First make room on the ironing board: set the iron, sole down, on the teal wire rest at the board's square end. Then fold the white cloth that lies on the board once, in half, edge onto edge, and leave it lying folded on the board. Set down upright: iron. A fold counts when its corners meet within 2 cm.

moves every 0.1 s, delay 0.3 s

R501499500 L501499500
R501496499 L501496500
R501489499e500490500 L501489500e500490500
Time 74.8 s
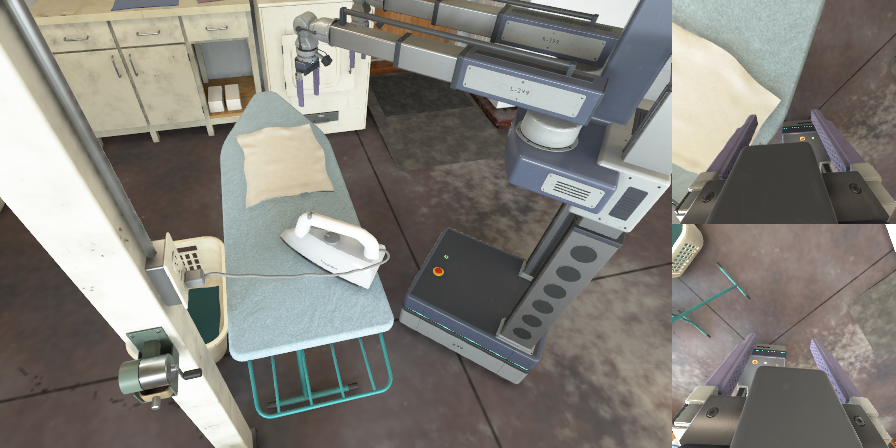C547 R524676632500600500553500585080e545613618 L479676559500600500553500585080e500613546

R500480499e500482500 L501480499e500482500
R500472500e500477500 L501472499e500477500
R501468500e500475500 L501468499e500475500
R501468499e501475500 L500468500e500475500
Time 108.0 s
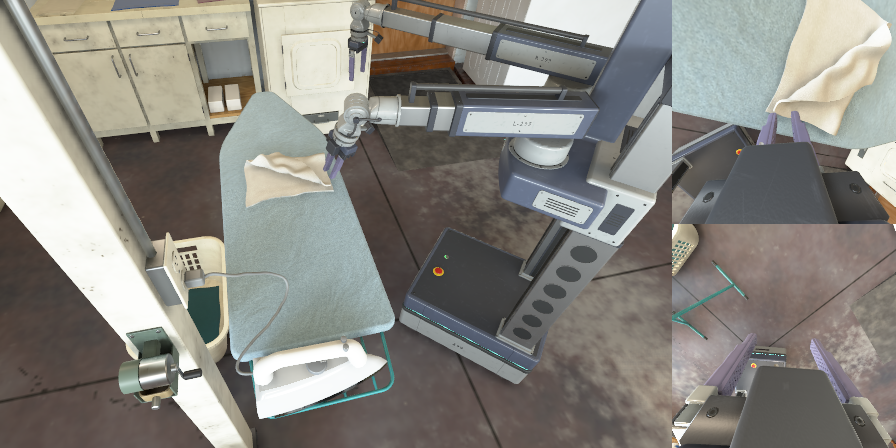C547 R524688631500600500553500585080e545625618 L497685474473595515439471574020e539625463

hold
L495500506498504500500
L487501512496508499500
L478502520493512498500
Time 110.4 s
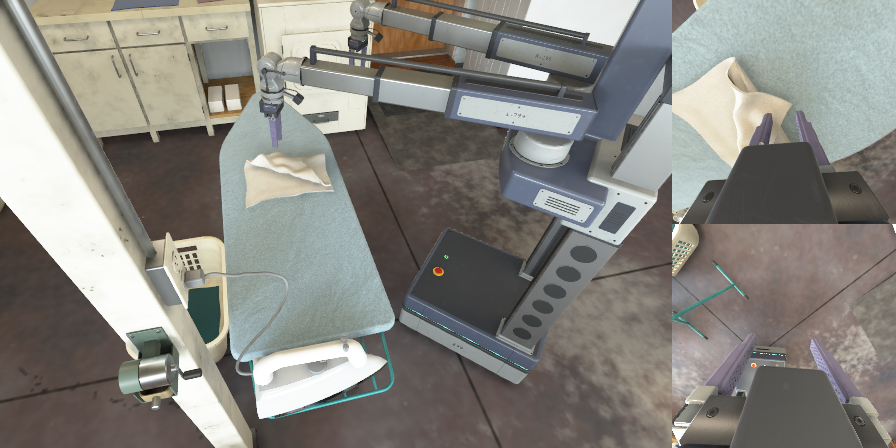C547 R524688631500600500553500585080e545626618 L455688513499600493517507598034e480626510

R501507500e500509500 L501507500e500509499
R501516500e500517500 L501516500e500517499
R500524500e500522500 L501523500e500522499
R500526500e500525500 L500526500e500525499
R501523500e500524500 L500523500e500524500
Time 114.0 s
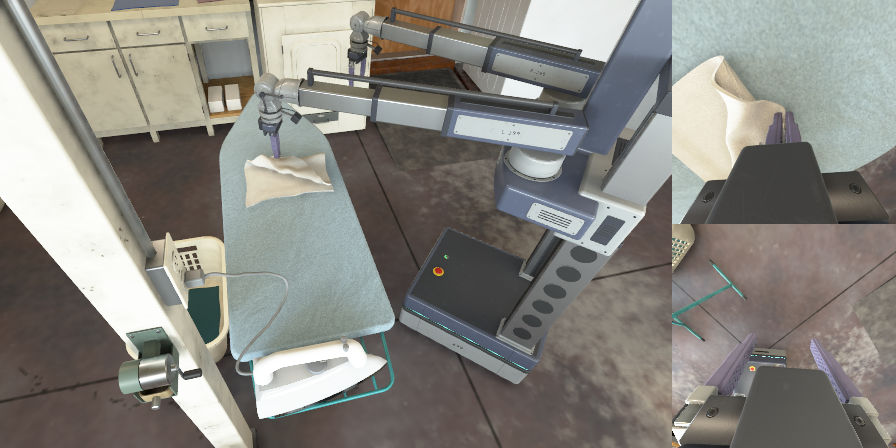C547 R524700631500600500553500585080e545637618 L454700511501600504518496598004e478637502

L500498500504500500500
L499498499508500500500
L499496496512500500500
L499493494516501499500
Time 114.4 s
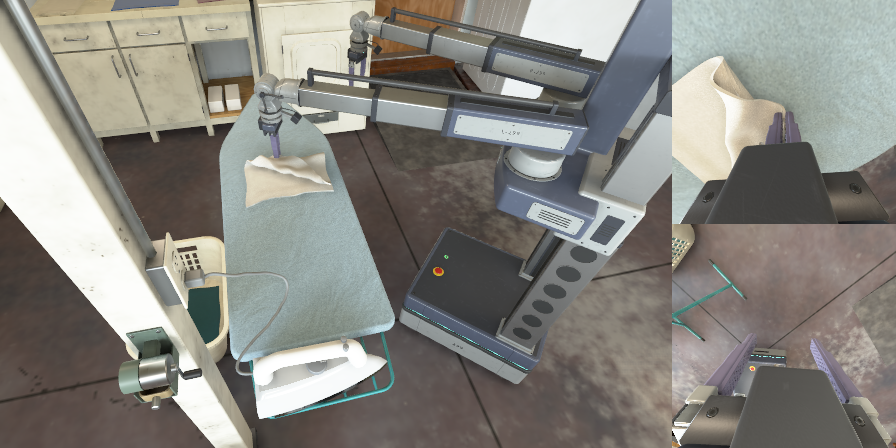C547 R524700631500600500553500585080e545637618 L454700511501600505518495598004e478637502

L498490490519501499500
L497486488520502500500
L497483485520502500500
L496480482520503500500
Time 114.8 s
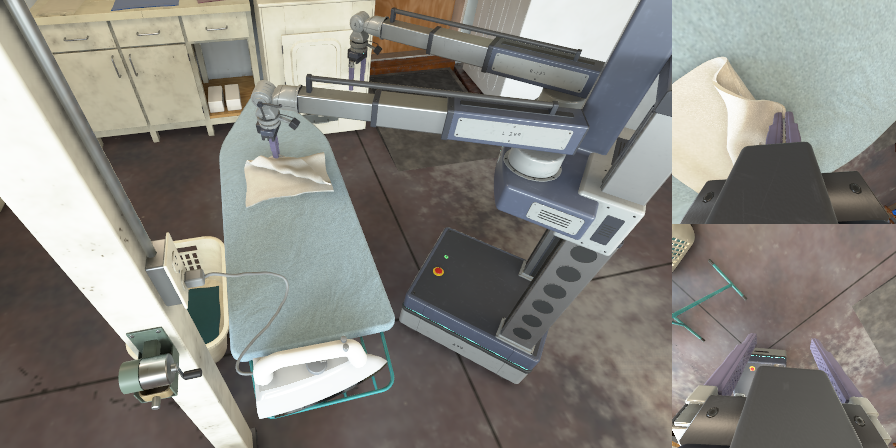C547 R524700631500600500553500585080e545637618 L453698509503597526518474595004e476637489

L495478478520503500500
L494476474520504501500
L493474468519505502500
L491475463517505503500
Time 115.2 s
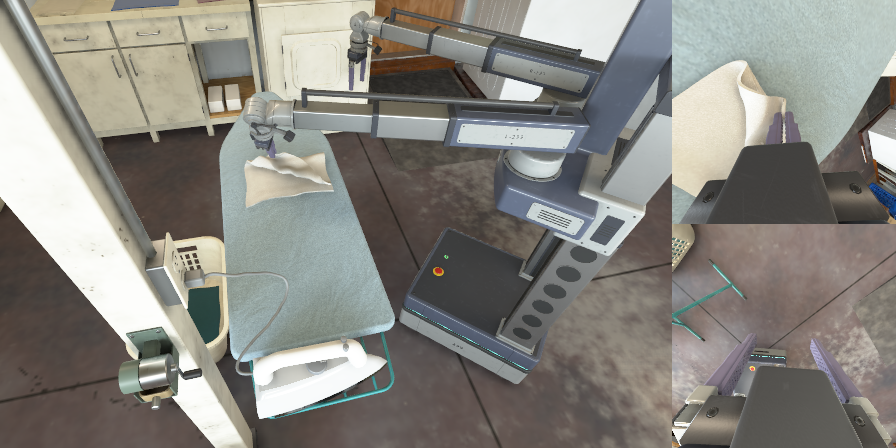C547 R524700631500600500553500585080e545637618 L452692504504588548521452585004e475637474

L490480458513505504500
L489487455508506505500
L489498453500506506500
L489509452493506507500
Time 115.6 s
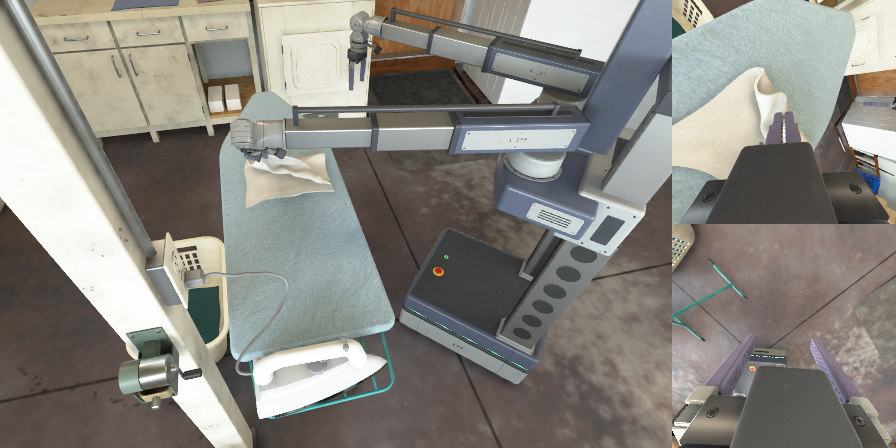C547 R524700631500600500553500585080e545637618 L448683488505572569529433568004e470637447

L490518456486506506500
L491522463483505505500
L493523469481505505500
L495521474480504504500
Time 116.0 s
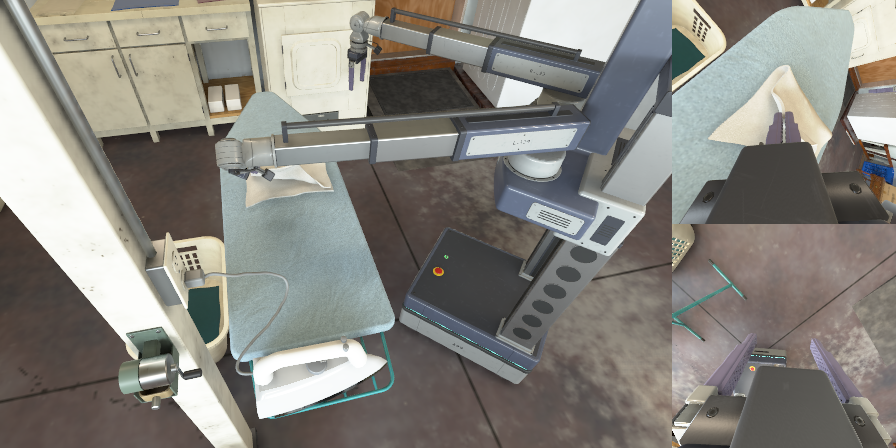C547 R524700631500600500553500585080e545637618 L443685470505577564540440569004e465637434

L496518479480503503500
L496515484481503503500
L497510488485502502500
L499506492488501502500
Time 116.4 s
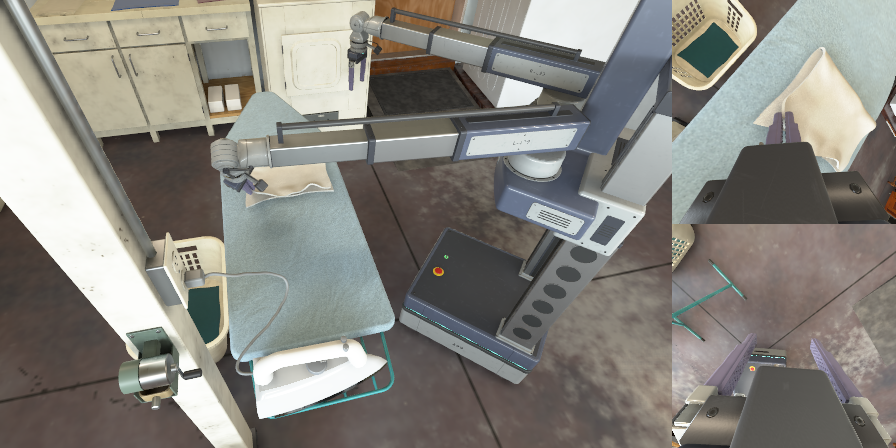C547 R524700631500600500553500585080e545637618 L440694459504591542547461579004e463637436

L500502495493500501500
hold
hold
hold
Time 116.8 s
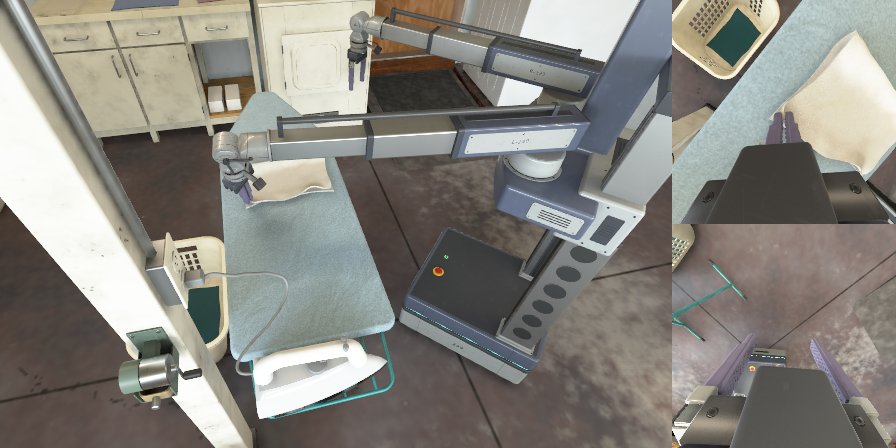C547 R524700631500600500553500585080e545637618 L439698455502596527549476584004e463637441

L501498500500500500516
hold
hold
hold
hold
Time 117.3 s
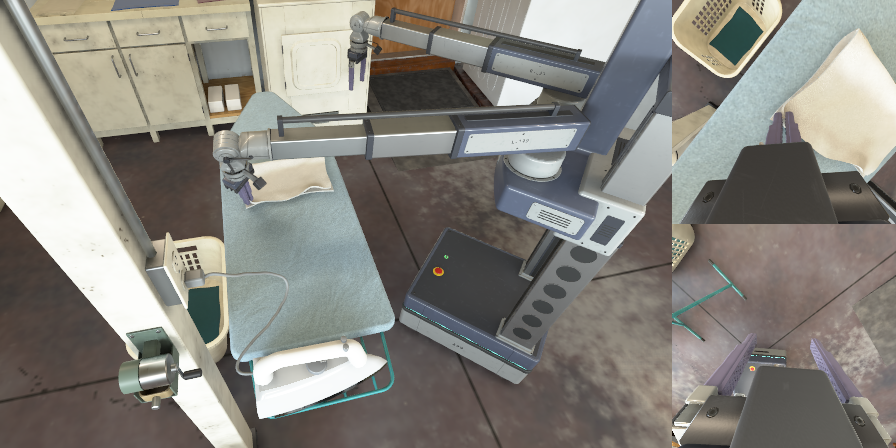C547 R524700631500600500553500585080e545637618 L439698455502596526549476584010e463637441

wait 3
R501497500 L501497500
R501491500e500492500 L501491500e500492501
R501483500e500484500 L501482501e500484501
R501474500e500478500 L501474501e500478500
R501469500e500476500 L501469500e500476498
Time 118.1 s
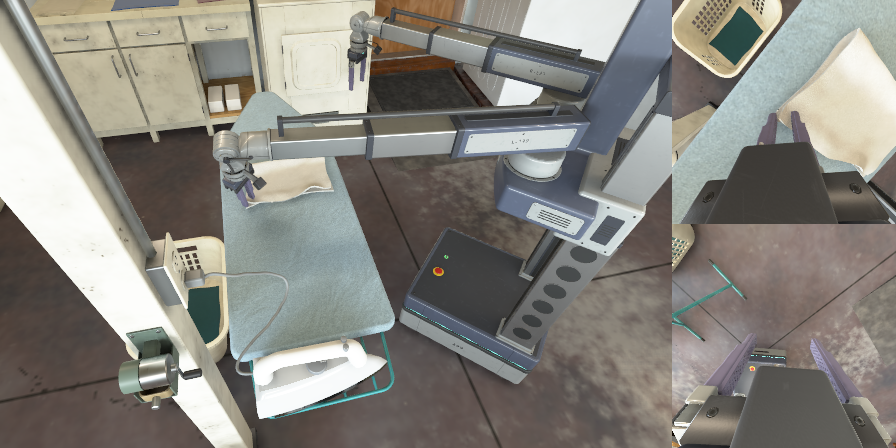C547 R524700631500600500553500585080e545637618 L439698455502596526549476584020e463637441

R501467500e500475500 L501467500e500475497
R501468500e500476500 L501468500e500476498
R501468500e500476500 L501469500e500476499
R501470501e500476500 L501471500e500476501
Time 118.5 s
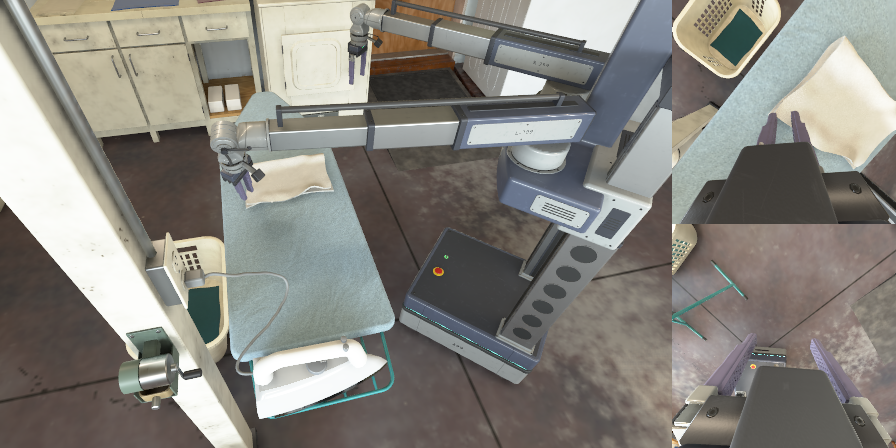C547 R524692631500600500553500585080e545629618 L439690455502596527549476584020e463629441

R501476501e500477500 L501476500e500477503
R501485500e500486500 Le500486503
Re500495500
L500499500
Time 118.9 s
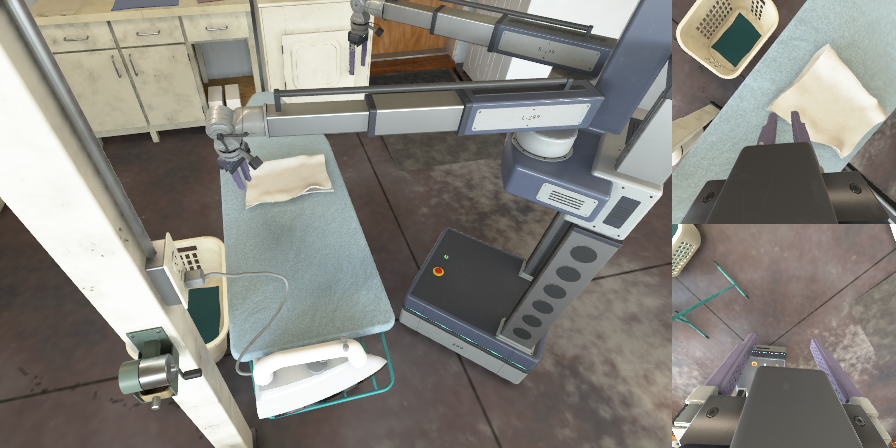C547 R524682631500600500553500585080e545619618 L439680455502596527549475583020e463619441

hold
hold
hold
L518499501500500500540
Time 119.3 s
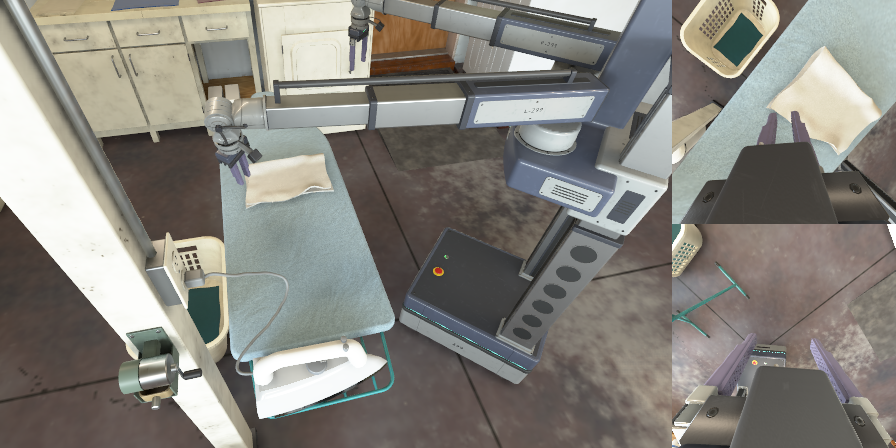C547 R524679631500600500553500585080e545616618 L439677455502596526549476584020e463616441

L535499501500500500540
L551498502500500500540
L556498502500500500540
L559498502500500500540
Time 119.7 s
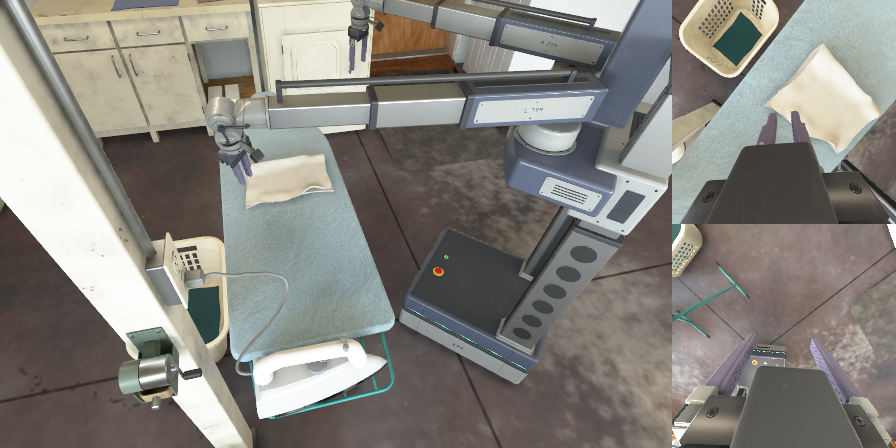C547 R524679631500600500553500585080e545616618 L445677455502596526549476584020e469616442

L559499502500500500540
L553499502500500500536
L544499501
L527499501
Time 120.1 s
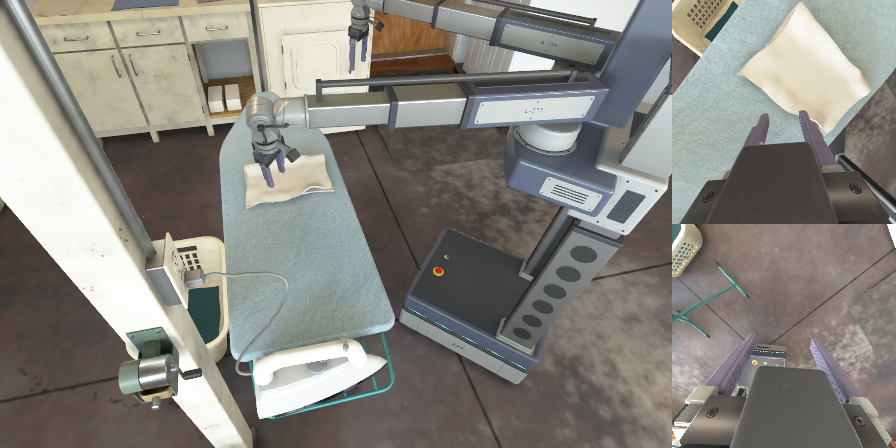C547 R524679631500600500553500585080e545616618 L464676456502596526549476584049e485616442

L511499500
hold
hold
hold
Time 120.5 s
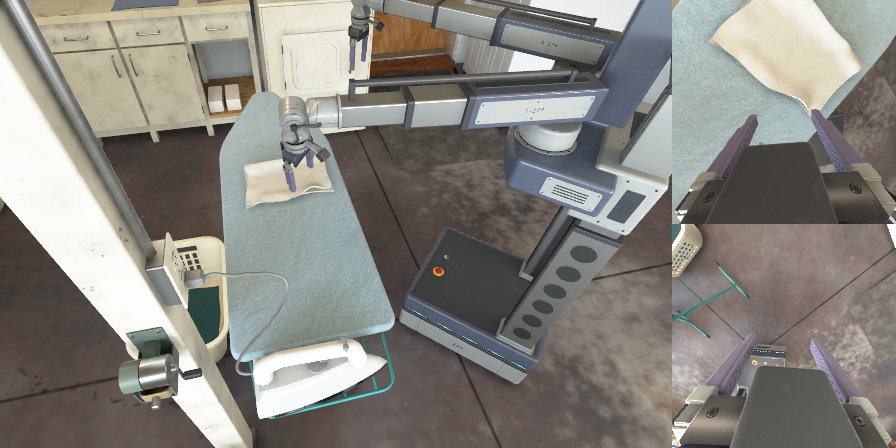C547 R524679631500600500553500585080e545616618 L479676456502597526549476584080e503616443

hold
hold
hold
hold
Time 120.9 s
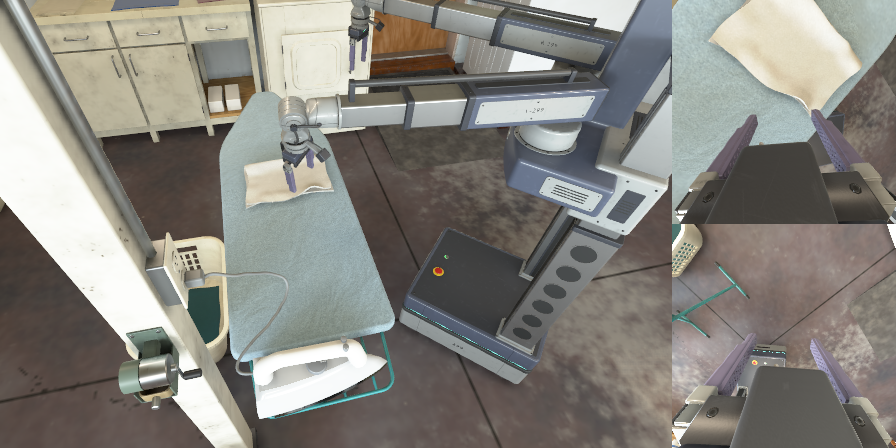C547 R524679631500600500553500585080e545616618 L479676456502596526549476584080e503616443

hold
hold
hold
hold
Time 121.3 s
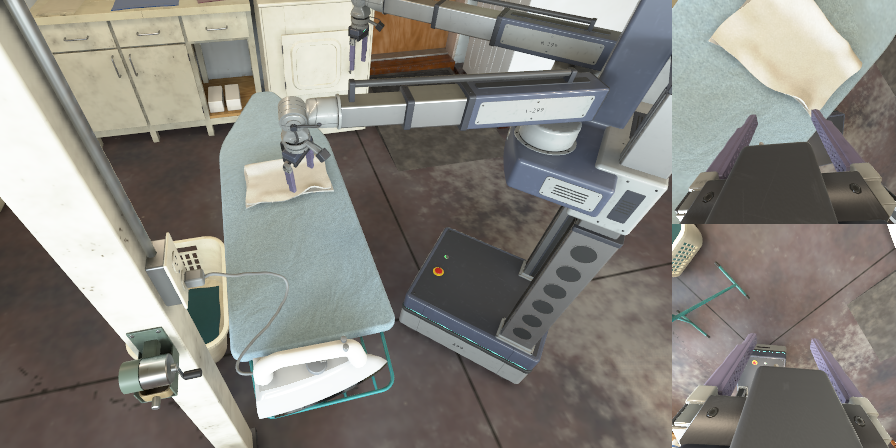C547 R524679631500600500553500585080e545616618 L479676456502596526549476584080e503616443

hold
hold
hold
hold
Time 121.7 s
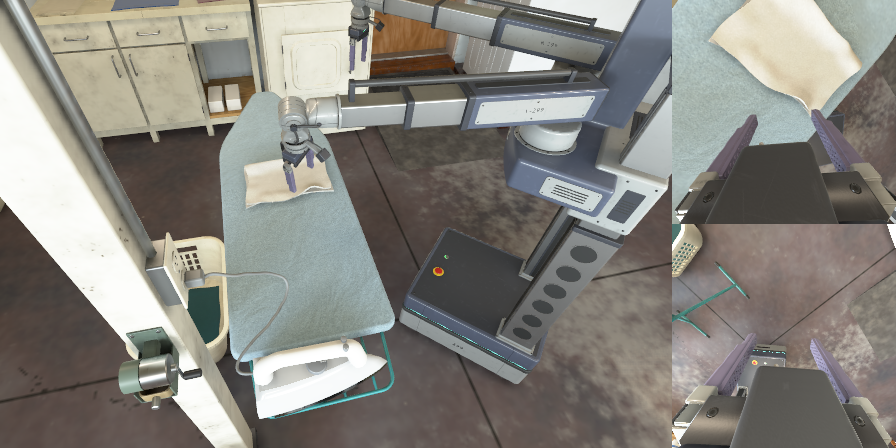C547 R524679631500600500553500585080e545616618 L479676456502596526549476584080e503616443

done
